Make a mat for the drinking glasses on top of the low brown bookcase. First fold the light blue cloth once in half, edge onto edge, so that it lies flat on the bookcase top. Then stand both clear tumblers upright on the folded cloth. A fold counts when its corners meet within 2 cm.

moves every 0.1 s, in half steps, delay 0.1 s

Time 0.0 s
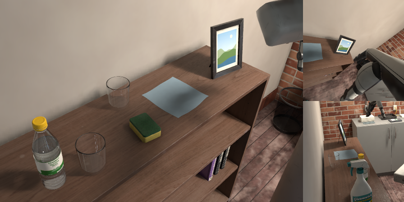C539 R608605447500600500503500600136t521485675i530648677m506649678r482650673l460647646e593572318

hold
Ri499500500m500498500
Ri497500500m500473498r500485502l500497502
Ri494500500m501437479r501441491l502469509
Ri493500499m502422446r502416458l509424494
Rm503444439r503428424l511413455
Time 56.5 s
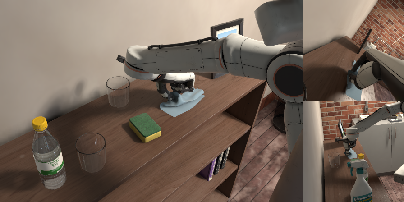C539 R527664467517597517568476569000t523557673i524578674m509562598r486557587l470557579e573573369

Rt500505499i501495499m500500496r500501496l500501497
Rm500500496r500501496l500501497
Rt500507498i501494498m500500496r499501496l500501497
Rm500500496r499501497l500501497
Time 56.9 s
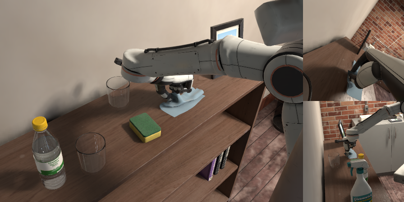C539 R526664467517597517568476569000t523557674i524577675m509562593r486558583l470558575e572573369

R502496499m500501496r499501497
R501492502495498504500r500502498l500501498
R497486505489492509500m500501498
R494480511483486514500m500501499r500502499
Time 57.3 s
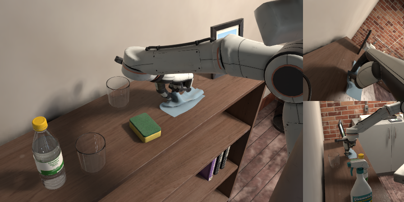C539 R526663468514598514567480572000t523557674i524577675m509563590r486560580l469560572e574572369

R492476515480480517500
R489478518485474513500
R485484519491468508500
R485492519494464505500
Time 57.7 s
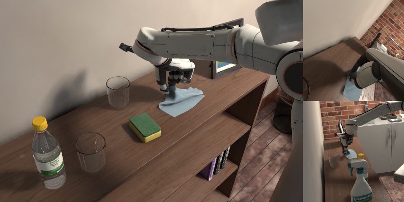C539 R523659471504600504556494583000t523557674i524577675m509564589r486561579l469560572e578571368

R487492519495464504500
R486492517497464503500
R485494519495464504500
R485494519494464502500
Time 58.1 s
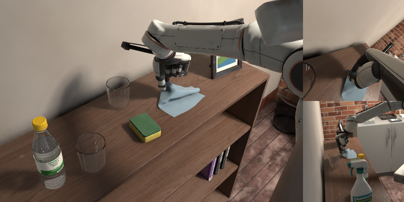C539 R519658475502600500531499595000t523557674i524577675m509564589r486561579l469560572e580570368

R485494519495464504500
R485492516495462504500
R488492513495462504500
R488490505498464504500
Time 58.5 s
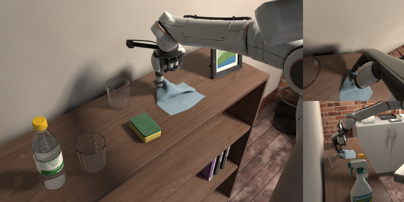C539 R515657479501600496503504600000t523557674i524577675m509564589r486561579l469560572e582570369

R490488495500466503500
R492486488501464502500
R494486484501464502500
R494486484500464503500
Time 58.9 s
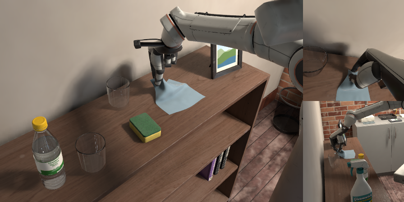C539 R513655478502600495476505597000t522557674i524577675m509564589r486561579l469560572e584570368

R493486483500464503500
R497486479500464503500
R506486471498464501500
R518490463498468501500
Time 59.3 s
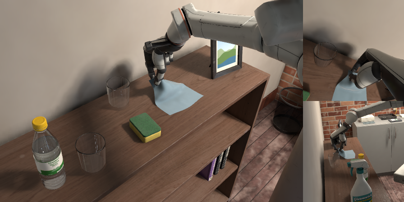C539 R512652473503600496448505585000t522557674i524577675m509564589r486561579l469560572e588568365

R527492458498474501500
R531494457498480501500
R531498454498482501500
R533506458498486501500
